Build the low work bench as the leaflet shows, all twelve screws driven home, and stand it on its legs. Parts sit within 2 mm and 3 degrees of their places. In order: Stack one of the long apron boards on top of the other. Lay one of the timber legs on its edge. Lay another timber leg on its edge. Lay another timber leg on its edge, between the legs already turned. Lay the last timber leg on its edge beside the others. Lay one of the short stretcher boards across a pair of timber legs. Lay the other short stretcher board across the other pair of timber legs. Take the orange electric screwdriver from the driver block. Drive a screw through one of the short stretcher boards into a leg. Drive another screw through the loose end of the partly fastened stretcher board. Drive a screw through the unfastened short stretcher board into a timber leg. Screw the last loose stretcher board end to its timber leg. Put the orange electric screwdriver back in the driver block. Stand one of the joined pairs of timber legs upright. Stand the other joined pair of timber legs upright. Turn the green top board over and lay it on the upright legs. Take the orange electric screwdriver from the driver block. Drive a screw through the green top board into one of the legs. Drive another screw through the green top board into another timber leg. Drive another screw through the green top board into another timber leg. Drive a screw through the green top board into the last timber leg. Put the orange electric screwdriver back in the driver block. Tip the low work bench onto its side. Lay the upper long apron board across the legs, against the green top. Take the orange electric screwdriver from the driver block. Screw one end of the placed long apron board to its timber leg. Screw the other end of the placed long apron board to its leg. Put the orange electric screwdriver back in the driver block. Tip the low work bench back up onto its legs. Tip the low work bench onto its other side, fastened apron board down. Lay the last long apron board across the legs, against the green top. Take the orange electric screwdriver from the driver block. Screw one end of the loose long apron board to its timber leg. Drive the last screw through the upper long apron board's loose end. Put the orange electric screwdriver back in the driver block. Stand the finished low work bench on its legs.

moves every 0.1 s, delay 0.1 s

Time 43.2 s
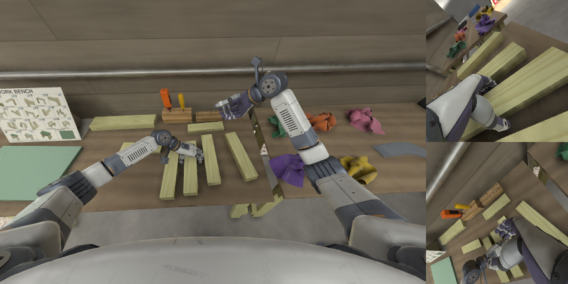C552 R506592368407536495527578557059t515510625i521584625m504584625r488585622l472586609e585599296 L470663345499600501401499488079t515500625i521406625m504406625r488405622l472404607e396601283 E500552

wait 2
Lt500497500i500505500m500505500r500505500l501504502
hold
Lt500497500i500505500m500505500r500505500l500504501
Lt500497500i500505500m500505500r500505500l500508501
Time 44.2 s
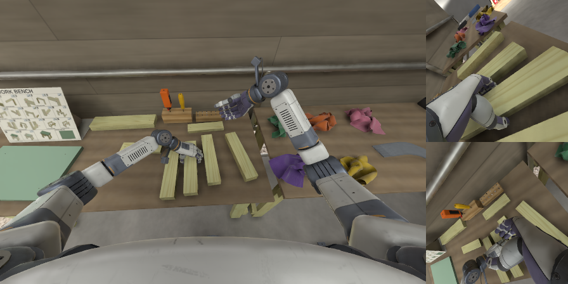C552 R506592368407536495527578557059t515510625i521584625m504584625r488585622l472586609e585599296 L470663345499600501401499488063t515495625i521417625m504416625r488415622l473417609e396601283 E500552

Lt500501500i500501500m500505500r500505500l500501500
Lt500491500i500504500m500502500r500505500l500501500
Lt502469496i500514498m500506498l500502500
Lt504450488i499525495m500511497r500506499l500503500
Lt504446484i499527494m500513497r500507499l500504500
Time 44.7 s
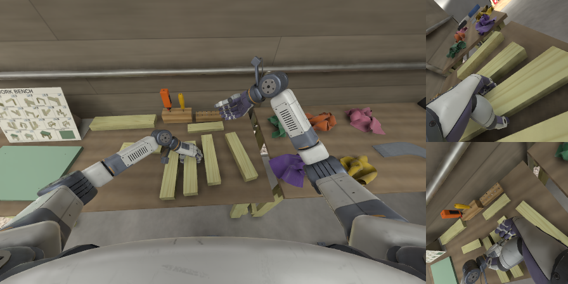C552 R506592368407536495527578557059t515510625i521584625m504584625r488585622l472586609e585599296 L470663345499600501401499488059t515494625i521420625m504419625r488420622l472420609e396601283 E500552

Lt504445482i499530492m500516496l500505500
hold
Lt504446482r501508499
Lm501516496l501505500
